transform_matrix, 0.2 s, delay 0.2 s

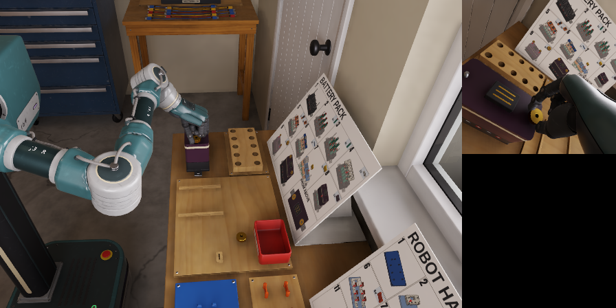R 524 69 119, 3 -1 -100, 100 4 3, 2, tips 1 34 125, 28 57 125, 6 45 69, -10 41 62, -22 40 56. Camera 563 -749 758, 6 75 -65, 100 -6 2
matrix: -0.037 0.999 0.027 0.524 0.999 0.037 -0.007 0.069 -0.008 0.026 -1.000 0.119; gripper: 0.002; thumb: 0.001 0.034 0.125; index: 0.028 0.057 0.125; middle: 0.006 0.045 0.069; ring: -0.010 0.041 0.062; little: -0.022 0.040 0.056

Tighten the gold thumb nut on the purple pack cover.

matrix: -0.036 0.999 0.027 0.524 0.999 0.037 -0.008 0.069 -0.009 0.026 -1.000 0.119; gripper: 0.001; thumb: 0.016 0.043 0.121; index: 0.020 0.051 0.121; little: -0.021 0.040 0.056
